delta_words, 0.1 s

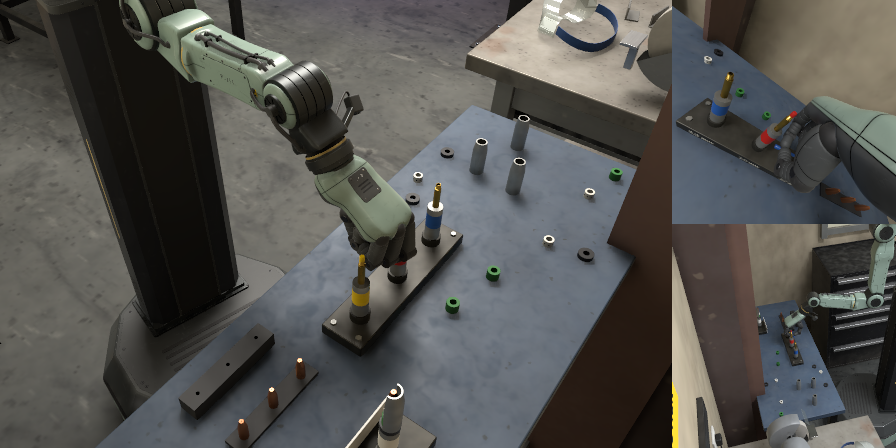R 57 689 632, 0 100 0, 75 0 -66, 0, tips 22 46 128, 26 63 130, 8 54 78, -14 51 69. Base. Camera 767, 0 70 71, 100 0 0

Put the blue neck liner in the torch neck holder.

R left 2 up 28 away 2 ccw 1 open 1t500503499i500497498m500499501r500500500
